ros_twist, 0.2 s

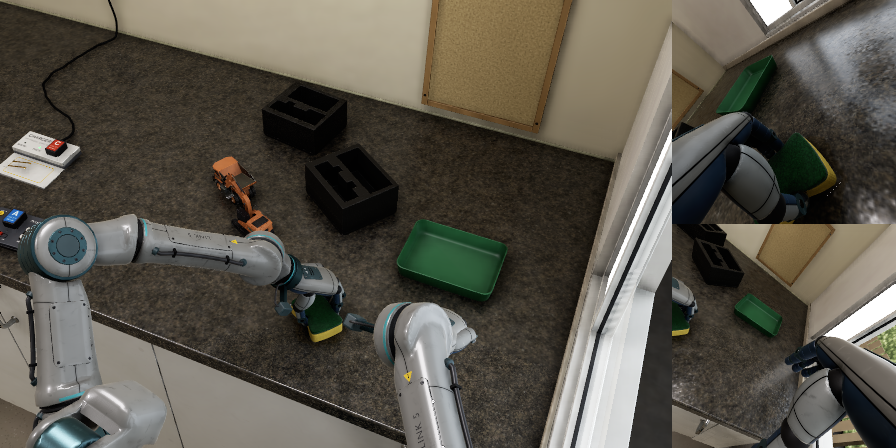R 524 1 1158, 0 0 -100, 94 33 0, 93, tips 15 -10 122, 21 103 119, 4 105 123, -13 105 119, -28 101 98. L 557 299 930, 0 0 -100, -96 27 0, 43, tips 17 -14 123, 20 -74 123, 4 -71 123, -13 -68 120, -28 -68 108. Camera 41 -384 2057, 44 54 -72, 78 -62 0

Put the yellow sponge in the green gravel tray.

right_twist: {linear: {x: 0.000, y: 0.000, z: 0.000}, angular: {x: 0.00, y: 0.00, z: 0.00}}
right_gripper: {position: 0.093}
right_thumb: {thumb_x: 0.000, thumb_y: 0.000, thumb_z: 0.000}
right_index: {index_x: 0.000, index_y: 0.000, index_z: 0.000}
right_middle: {middle_x: 0.000, middle_y: 0.000, middle_z: 0.000}
right_ring: {ring_x: 0.000, ring_y: 0.000, ring_z: 0.000}
right_little: {little_x: 0.000, little_y: 0.000, little_z: 0.000}
left_twist: {linear: {x: 0.132, y: -0.102, z: 0.002}, angular: {x: 0.00, y: 0.00, z: 0.00}}
left_gripper: {position: 0.028}
left_thumb: {thumb_x: 0.000, thumb_y: 0.000, thumb_z: 0.000}
left_index: {index_x: 0.000, index_y: 0.000, index_z: 0.000}
left_middle: {middle_x: 0.000, middle_y: 0.000, middle_z: 0.000}
left_ring: {ring_x: 0.000, ring_y: 0.000, ring_z: 0.000}
left_little: {little_x: 0.000, little_y: 0.000, little_z: 0.000}
